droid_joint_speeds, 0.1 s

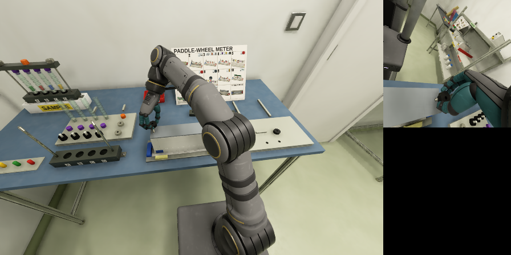R joints -19 27 7 60 32 106 -106, 391 243 163, 0 -1 -100, -74 68 0, 21, tips 11 22 104, 20 54 105, 5 58 106. Torso joints 408. Base. Head -7 47. Camera 19 150 529, 68 -8 -73, -12 -99 0

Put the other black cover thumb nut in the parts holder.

[0.32, -0.50, -0.18, 0.62, 0.11, -0.20, 0.04, 0.92, 0.000, 0.000, 0.000, 0.000, 0.000, 0.000, 0.003, -0.004, -0.011, 0.000, 0.000, 0.000, 0.00, 0.00, 0.00]
